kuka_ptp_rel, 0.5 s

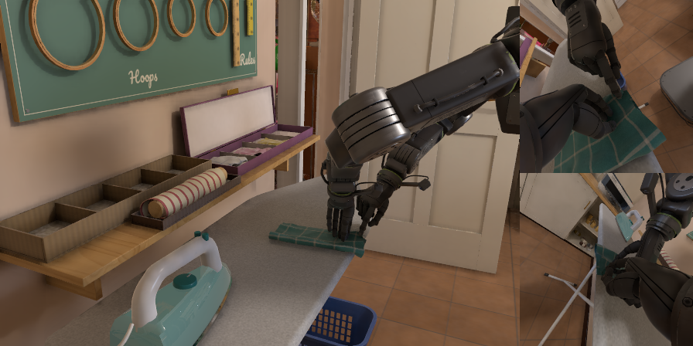R joints 42 31 -90 108 23 -38 19, 366 44 892, 15 10 -98, 32 94 14, 0, tips 28 66 79, 24 92 102, 4 34 54, -8 31 49, -19 31 46. L joints 65 47 -106 106 64 -39 -9, 404 127 894, -2 21 -98, -24 95 20, 8, tips 13 -31 104, 18 -51 104, 3 -52 105, -11 -50 102, -23 -52 92. Torso joints 870. Base. Camera 89 1080 1366, 47 -83 -30, -87 -50 0

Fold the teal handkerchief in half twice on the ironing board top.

R: PTP_REL {A1 -0.37, A2 0.90, A3 0.27, A4 2.02, A5 -0.60, A6 -1.09, A7 0.44}
L: PTP_REL {A1 -0.09, A2 -0.09, A3 -0.03, A4 -0.27, A5 0.08, A6 0.14, A7 -0.18}
L: GRIP(14.9)
L: SET_thumb({thumb_x -1.1, thumb_y 11.7, thumb_z 3.0})
L: SET_index({index_x 0.0, index_y -5.8, index_z 1.8})
L: SET_middle({middle_x 0.0, middle_y -2.7, middle_z 0.8})
L: SET_ring({ring_x 0.0, ring_y -3.5, ring_z 0.1})
L: SET_little({little_x -0.1, little_y -3.4, little_z 0.0})
